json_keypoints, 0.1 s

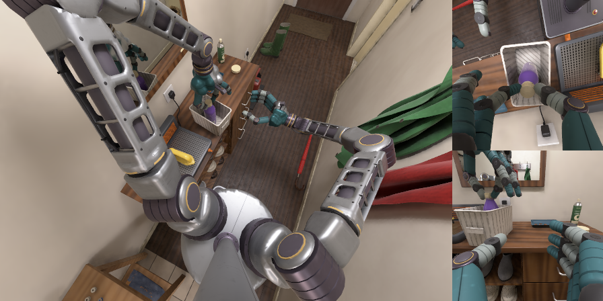R 726 185 87, 0 100 0, 100 0 0, 107, tips 0 -69 232, 37 66 234, 0 66 234, -37 67 235. L 558 377 210, 3 0 -100, -96 28 -3, 29, tips 0 30 231, 37 -125 232, 0 -27 234, -37 -124 232. Camera 31 27 1020, 35 17 -92, 43 -91 0
{"right": {"points": [725.4, 65.2, 87.3, 661.9, 185.3, 87.6, 789.4, 185.1, 87.3], "thumb": [0.0, -69.3, 232.1], "index": [36.8, 66.3, 234.2], "middle": [0.0, 66.5, 234.3], "ring": [-36.8, 66.6, 234.8]}, "left": {"points": [553.6, 376.7, 329.8, 534.1, 384.0, 209.2, 581.0, 370.5, 210.7], "thumb": [0.0, 30.2, 231.4], "index": [36.8, -124.6, 232.4], "middle": [0.0, -27.0, 233.9], "ring": [-36.8, -124.3, 232.2]}}

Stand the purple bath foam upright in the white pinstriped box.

{"right": {"points": [725.5, 65.3, 87.1, 661.6, 185.4, 87.4, 789.9, 185.2, 87.1], "thumb": [0.0, -69.8, 232.1], "index": [36.9, 66.7, 234.2], "middle": [0.0, 66.7, 234.3], "ring": [-36.9, 67.1, 234.8]}, "left": {"points": [553.7, 376.7, 327.5, 541.5, 382.1, 207.1, 574.0, 372.7, 208.1], "thumb": [0.0, 8.8, 223.9], "index": [36.9, -124.1, 232.5], "middle": [0.0, 7.6, 218.9], "ring": [-36.9, -124.2, 232.3]}}
